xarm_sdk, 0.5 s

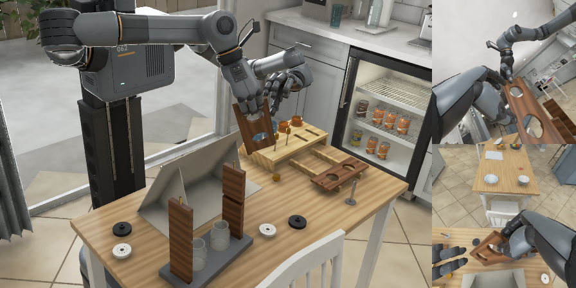R 572 55 460, -15 49 -86, 87 -34 -35, 4, tips 17 35 123, 24 56 124, 6 55 125, -13 54 120. L 533 170 419, 32 -80 -50, -19 47 -86, 71, tips 17 -3 124, 27 -90 125, 6 -90 125, -13 -40 67. Base. Camera 1259 -703 937, -64 58 -51, 66 75 3
right.set_servo_cartesian([572.4, 55.1, 460.1, -157.8, -22.0, 60.2])
right.set_gripper_position(34)
right.move_thumb(17.0, 34.8, 123.1)
right.move_index(24.3, 55.7, 124.4)
right.move_middle(5.6, 54.8, 124.5)
right.move_ring(-13.2, 53.8, 120.2)
left.set_servo_cartesian([533.4, 170.3, 419.4, -120.1, 0.1, -158.1])
left.set_gripper_position(627)
left.move_thumb(16.6, -2.8, 123.7)
left.move_index(27.5, -90.0, 125.1)
left.move_middle(5.6, -90.4, 125.0)
left.move_ring(-13.1, -40.3, 66.8)
base.move(0.0, 0.0, 0.0)

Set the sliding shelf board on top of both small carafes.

right.set_servo_cartesian([571.7, 69.8, 467.1, -151.7, -12.7, 41.7])
right.set_gripper_position(0)
right.move_thumb(20.1, 63.0, 111.0)
right.move_index(23.3, 37.8, 116.4)
right.move_middle(5.6, 44.9, 119.6)
right.move_ring(-13.3, 51.3, 119.3)
left.set_servo_cartesian([533.3, 170.3, 419.4, -120.1, 0.1, -158.1])
left.set_gripper_position(629)
left.move_thumb(16.7, -2.8, 123.8)
left.move_index(27.9, -90.1, 125.1)
left.move_middle(5.6, -90.6, 125.0)
left.move_ring(-13.1, -40.2, 67.0)
